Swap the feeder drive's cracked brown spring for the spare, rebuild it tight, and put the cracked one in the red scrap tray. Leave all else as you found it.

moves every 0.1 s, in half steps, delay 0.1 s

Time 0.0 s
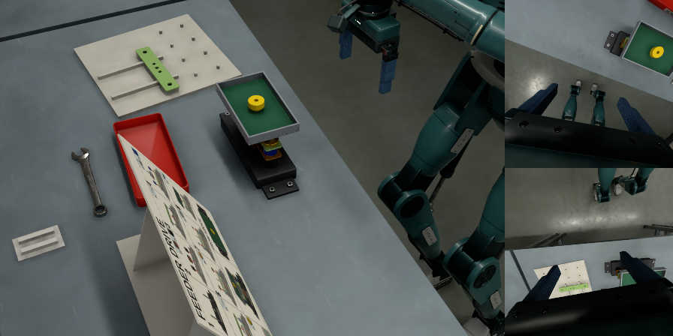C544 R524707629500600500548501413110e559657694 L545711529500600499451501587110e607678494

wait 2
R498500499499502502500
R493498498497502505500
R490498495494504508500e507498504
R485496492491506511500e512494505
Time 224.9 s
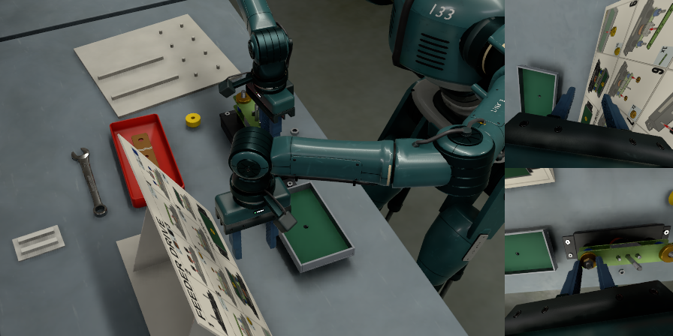C544 R502757540500600500434500575026e487686612 L495746457500600500407500463050e569691451

R500500500499380498500
R500500500499378498500e499506502
R500500500498380501500
R500500500498380501500
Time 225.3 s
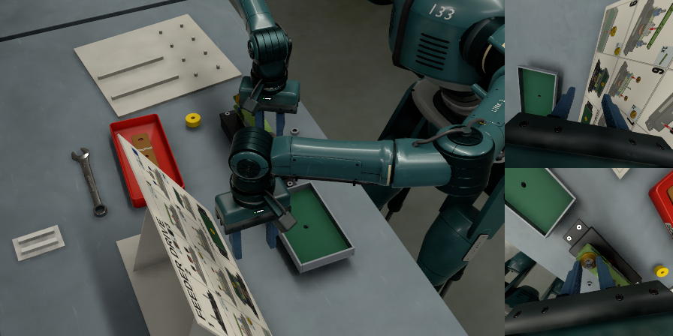C544 R502757540500600500400500497026e487688612 L495747457500600500407500463050e569691451

R500500500498380501500
R500500500499380498500
R500500500500380500500e499504502
R500500500498380501500
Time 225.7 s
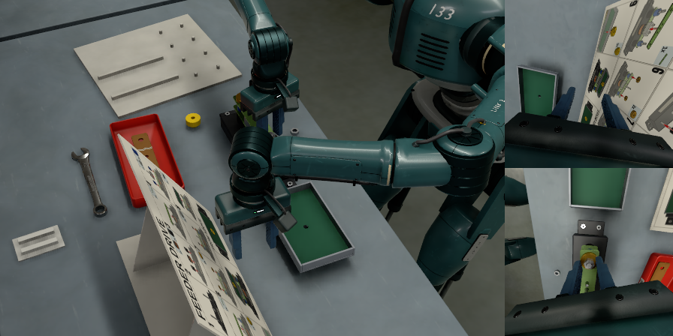C544 R502757540500600500438500422026e486690613 L495746457500600500407500463050e569691451

R500500500498378501500
R500500500499380498500
R500500500500380500500e500500500
R500500500498380501500
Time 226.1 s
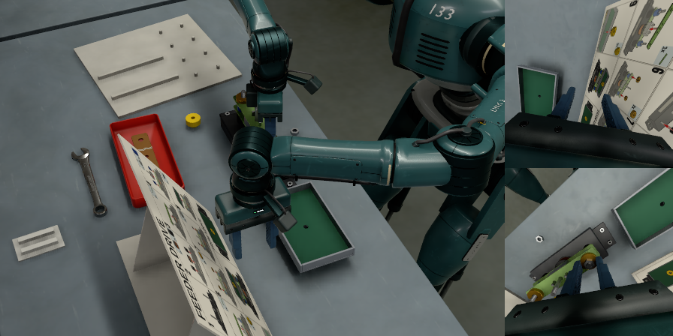C544 R502757540500600500520500402026e486691613 L495747457500600500407500463050e569691451

R500500500498380501500
R500500500500380500500
R500500500500380500500
R500500500500406500474
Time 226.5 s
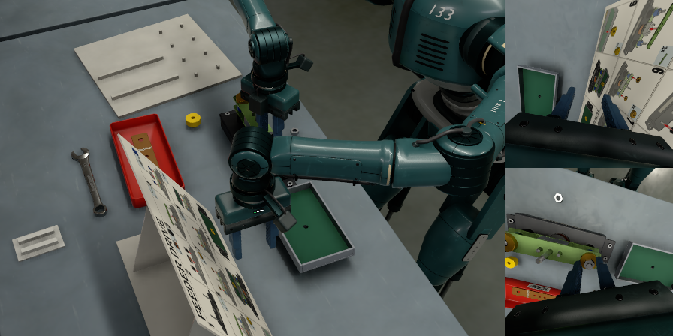C544 R502757540500600500582500443026e486692613 L495746457500600500407500463050e569691451

R500500500500452500500
hold
hold
R500500500500528500500e501490502
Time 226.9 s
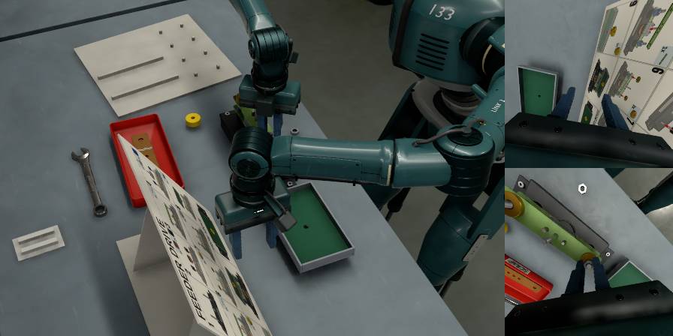C544 R502757540500600500596500472016e486693613 L495746457500600500407500463050e569691451

R500500500500574500500
R500500500502608499500
R500500500502620499500
R500500500502622499500
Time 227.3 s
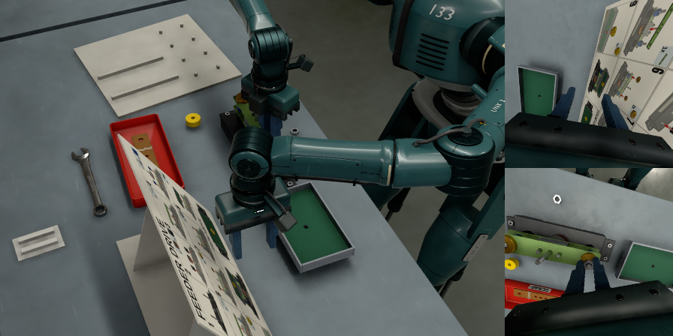C544 R503757540500600500558500418016e486692613 L495746457500600500407500463050e569691451

R500500500500624500500e501492498
R498500501502624501500
R498500501502622499500
R498500501502622499500e502490499
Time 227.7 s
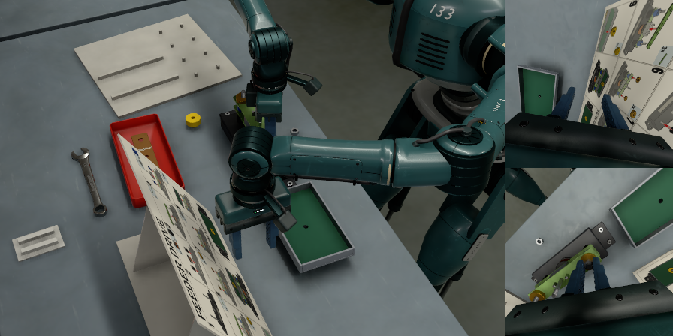C544 R503757540500600500473500404016e486691613 L495746457500600500407500463050e569691451

R498500501502624501500
R499500502502624501500
R499500502502622499500
R501500502502622499500
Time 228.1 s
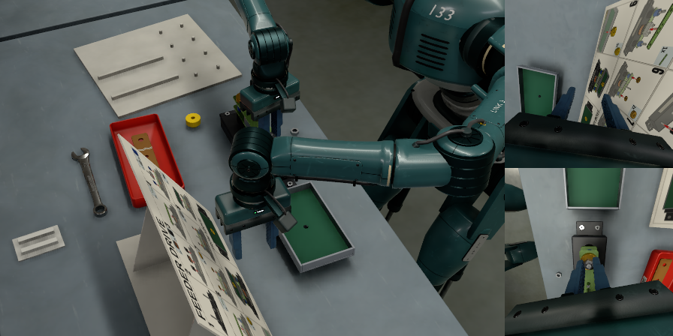C544 R502757540500600499408500461016e486689613 L495747456500600500407500463050e569691451

R501500502502624499500e503486495
R501500502502596499500
R501500502502548499500
R501500502502514499500
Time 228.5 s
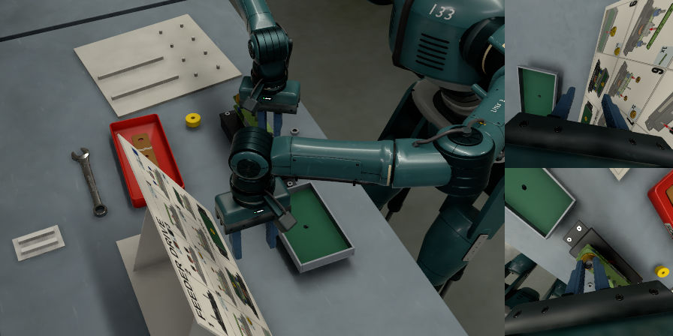C544 R502757540500600499403500525016e487687612 L495746457500600500407500463050e569691451

hold
hold
R501500502502548499500
R501500502502598499500
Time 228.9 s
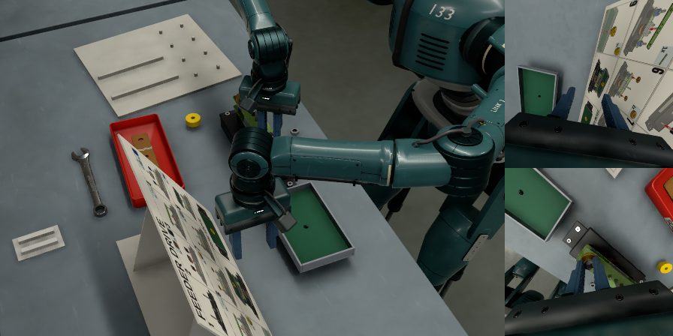C544 R502757540500600499407500538016e487687612 L495747457500600500407500463050e569691451

R501500502502622499500
R502500501502622499500e503488495
R502500501504622499500
R502500501504622499500
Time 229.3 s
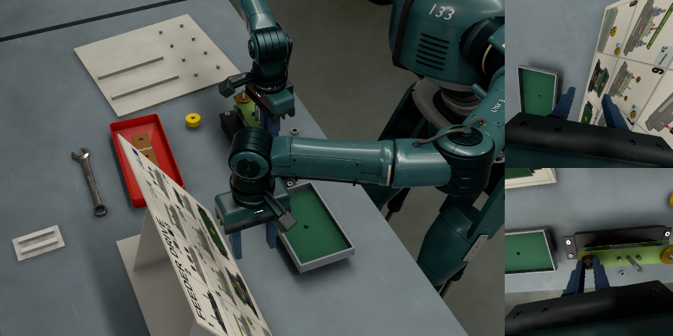C544 R502757540500600499471500596016e487685612 L495746457500600500407500463050e569691451

R502500501502624499500e505484494
R502500501502620499500
R502500501502606499500
R502500499502586499500
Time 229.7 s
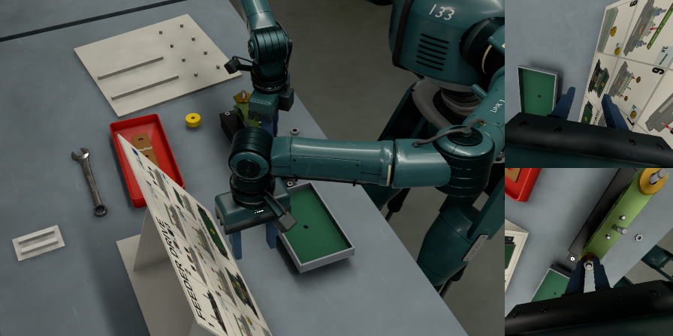C544 R502757540500600499552501585016e488682612 L495747457500600500407500463050e569691451

R502500499502554499500
R502500499502526499515
R502500499499508498510
hold
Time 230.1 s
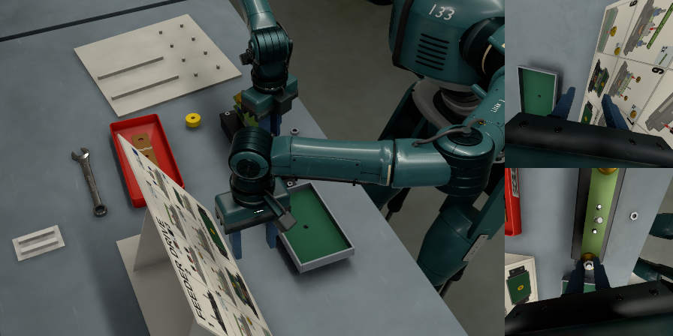C544 R502757540500600500573500569026e488682611 L495746457500600500407500463050e569691451

hold
R500500500500492500500
R500500500500452500500
R500500500500408500500
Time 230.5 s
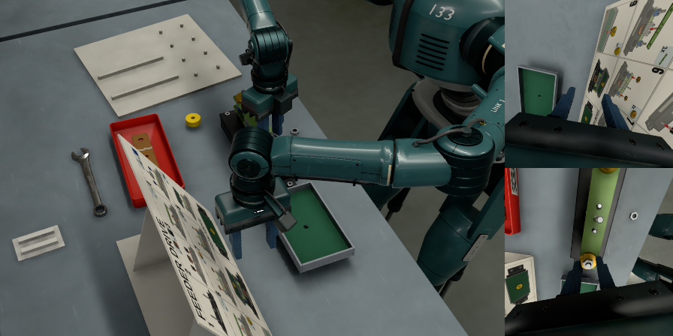C544 R503757540500600500562500578026e488682611 L495746457500600500407500463050e569691451

R498500501500384500500e498506501
R500500500498380501500
R500500500498380501500
R500500500498380501500
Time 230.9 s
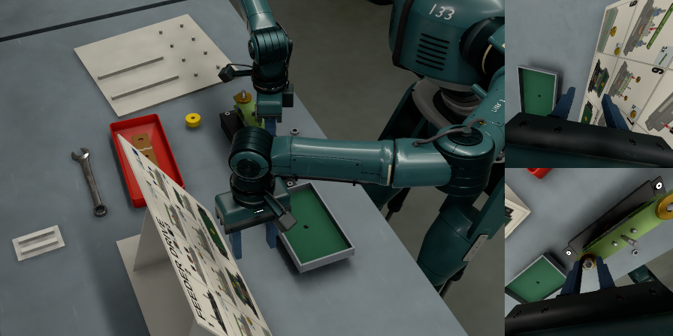C544 R503757540500600500482500598026e487684612 L495746457500600500407500463050e569691451

R498500501498380501500
R500500500498378501500
R500500500500380500500e499504498
R500500500500380500500
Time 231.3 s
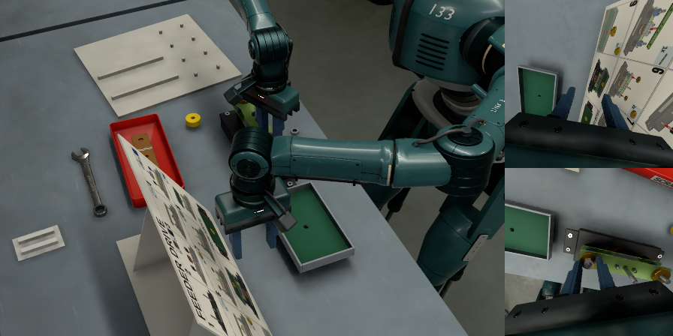C544 R502757540500600500413500550026e487687612 L495746457500600500407500463050e569691451

R500500500498380501500
R500500500498378499500
R500500500499380498500
R500500500500380500500e499504502
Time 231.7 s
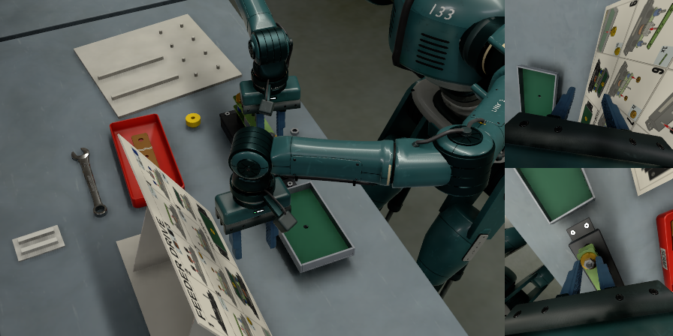C544 R502757540500600500406500465026e486689613 L495746457500600500407500463050e569691451

R500500500498380501500
R500500500498380501500
R500502500500380500500
R500500500500380500500e499506498
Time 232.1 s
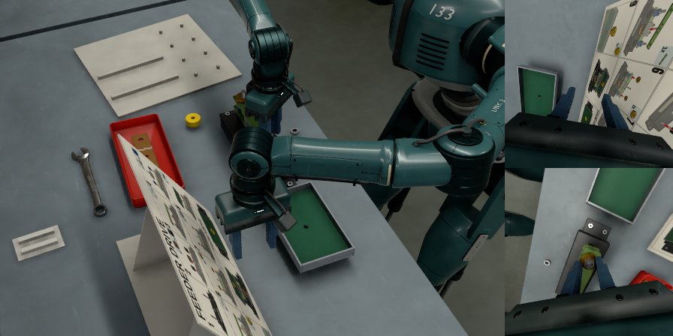C544 R502757540500600500466500406026e486691613 L495746457500600500407500463050e569691451

R500500500499380498500
R500500500498380499500
R500500500498380499500e500504500
R500500500498380501500
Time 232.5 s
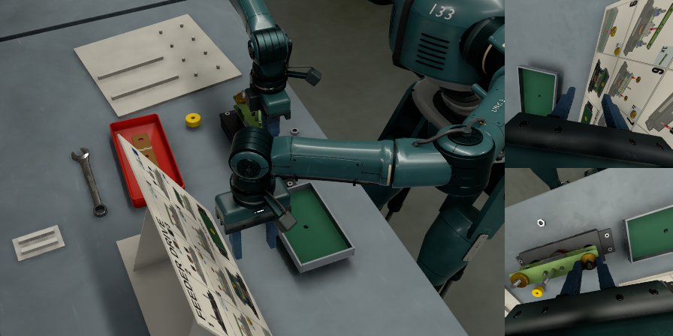C544 R502757540500600500550500414026e486692613 L495747457500600500407500463050e569691451

R500500500498380501500
R500500500500386500474
R500500500500428500500
R500500500500472500500
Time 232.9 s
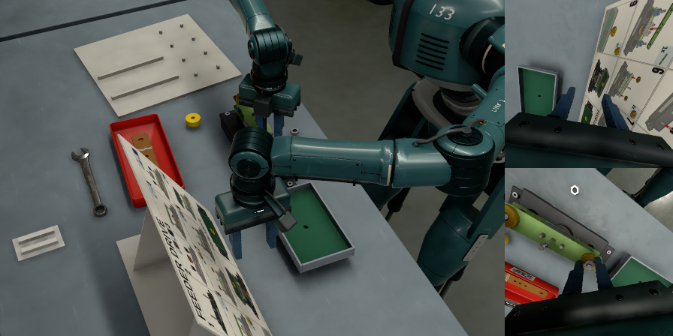C544 R502757540500600500595500470017e486693613 L495746457500600500407500463050e569691451

R500500500
hold
hold
R500500500500550500500e501490498
R500500500500600500500
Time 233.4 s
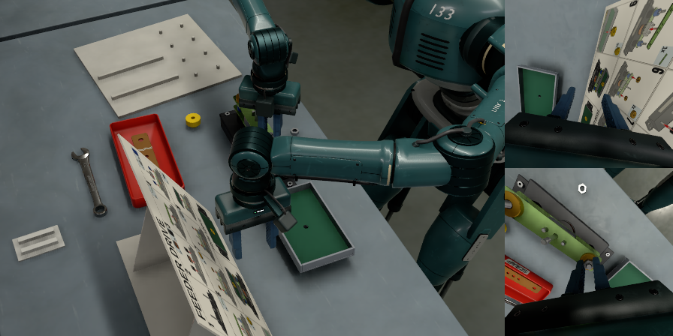C544 R502757540500600500595500469016e486693613 L495746457500600500407500463050e569691451

R500500500502622499500
R500500500502622499500
R500500500502622501500
R500500500502622501500e501490498
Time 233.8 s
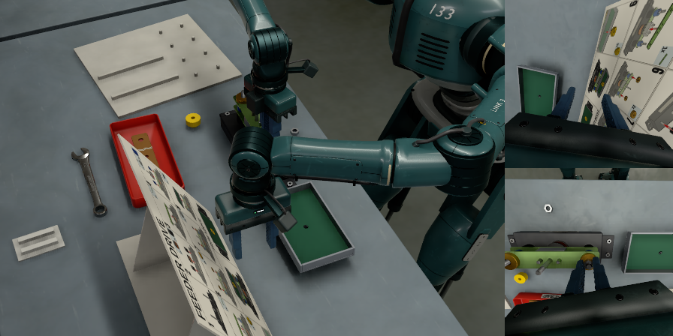C544 R503757540500600500538499407016e486692613 L495746457500600500407500463050e569691451

R498500501502624499500
R498500501502624499500
R498500501502624499500
R499500502502622501500e502484499
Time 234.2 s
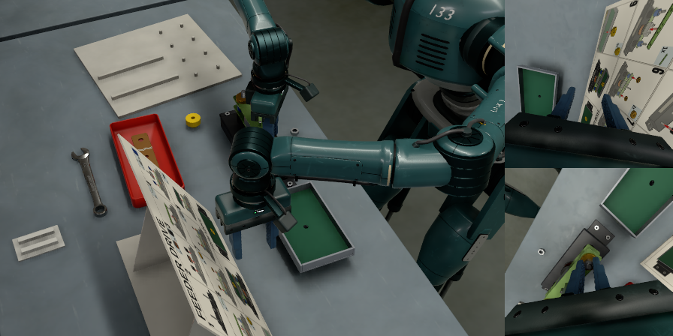C544 R503757540500600500452500412016e486691613 L495746457500600500407500463050e569691451

R499500502502622501500
R501500502502622499500
R501500502502624499500
R501500502504624499500
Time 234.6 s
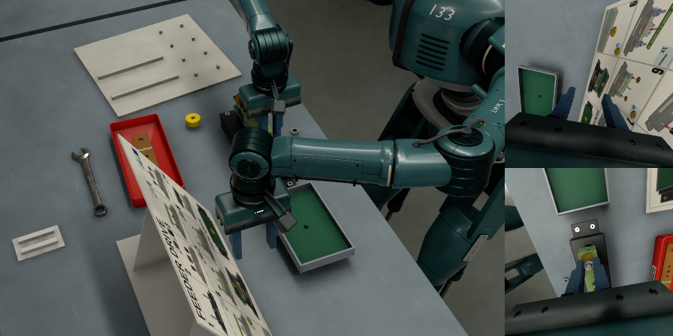C544 R502758540500600499402500482016e487688613 L495747457500600500407500463050e569691451

R501500502504622499500
R501500502502622499500e502486499
R501500502502624499500
R502500501502624499500
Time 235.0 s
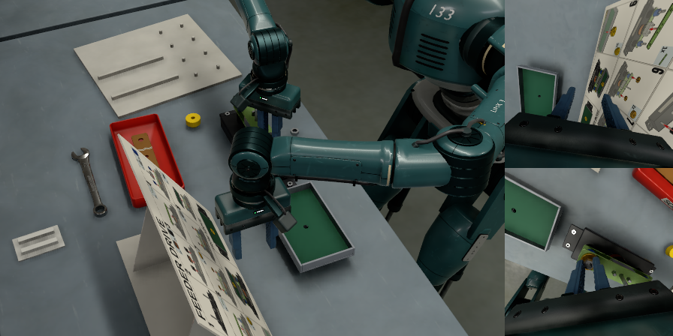C544 R502758540500600499424500565016e487686612 L495746457500600500407500463050e569691451

R502500501502624499500
R502500501502622499500e503484497
R502500501504622499500
R502500501504620499500
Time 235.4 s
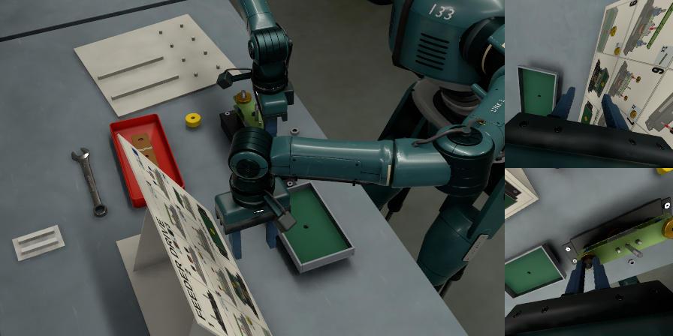C544 R502758540499600499504501600016e487684612 L495746457500600500407500463050e569691451

R502500501502606499500
R502500499502586499500
R502500499502554499500
R502500499500526500515
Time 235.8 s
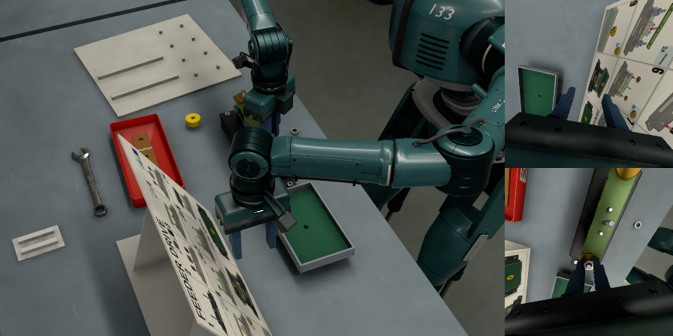C544 R502758540500600500568500574016e488682611 L495746457500600500407500463050e569691451

R502500499499508498510
hold
hold
R500500500500492500500
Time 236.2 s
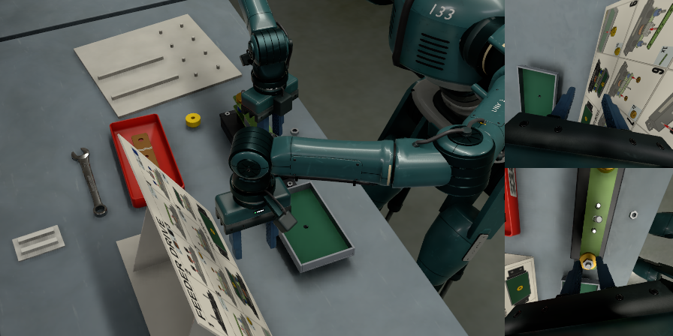C544 R503758540500600500572500569026e488683611 L495746457500600500407500463050e569691451

R500500500500452500500
R500500500500408500500e499504498
R498500501498384501500
R500500500498380501500
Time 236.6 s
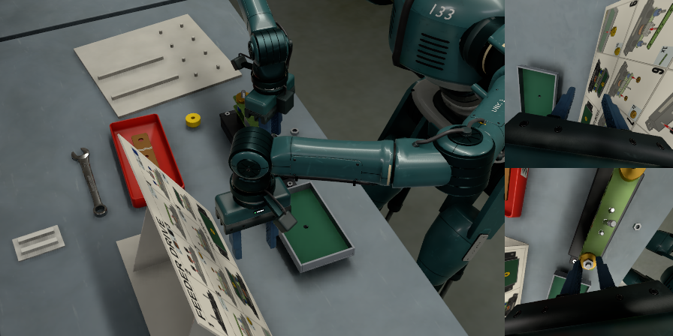C544 R502758540500600500536499593026e488684611 L495747457500600500407500463050e569691451

R500500500498380501500
R500500500498380501500
R500500500498380501500e499506502
R500502500500380500500
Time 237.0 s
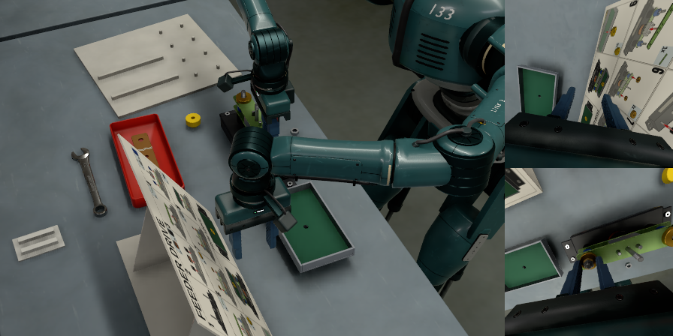C544 R502758540500600500452500587026e487686612 L495746457500600500407500463050e569691451

R500500500500380500500
R500500500499378498500
R500500500498380499500
R500500500498380501500e499506502
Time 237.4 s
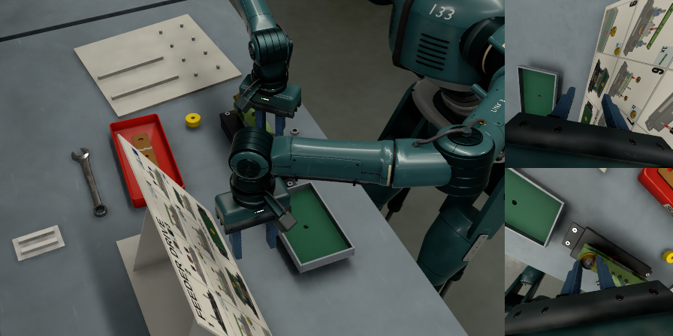C544 R502758540500600500402500519026e487689612 L495746457500600500407500463050e569691451

R500500500498380501500
R500500500498380501500
R498500501500380500500e500502500
R500500500500380500500
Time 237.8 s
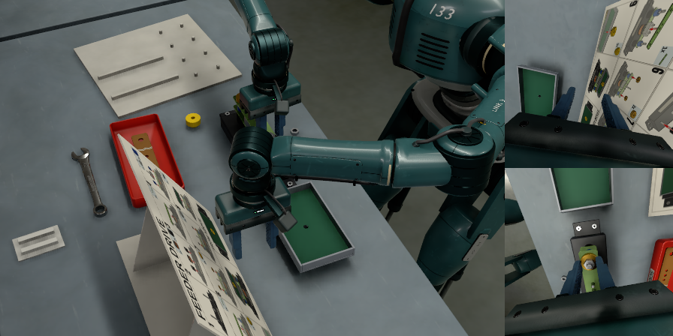C544 R502758540500600500422500437026e486690613 L495747457500600500407500463050e569691451

R500500500499380498500
R500500500498380499500
R500500500498380501500
R500500500498380501500e500502500
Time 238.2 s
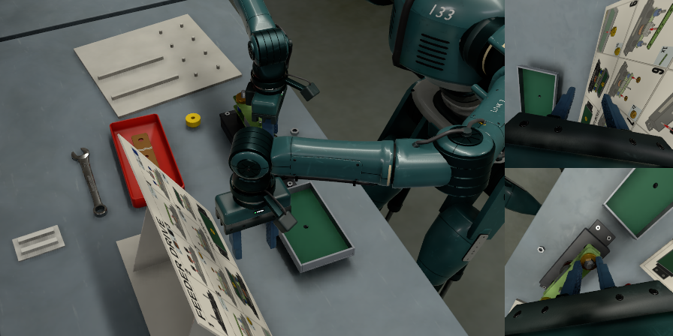C544 R502758540500600500498500400026e486692613 L495746457500600500407500463050e569691451

R500500500500380500500
R500500500500380500500
R500500500500380500500
R500500500498388499474
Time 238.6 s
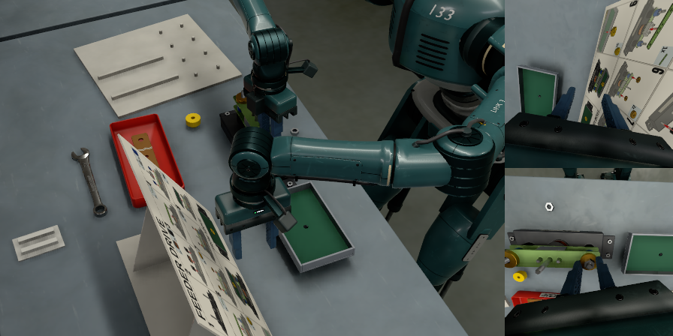C544 R502758540500600500575500434026e486693613 L495746457500600500407500463050e569691451

R500500500500428500500e500496500
R500500500500472500500
hold
R499500498500508500500
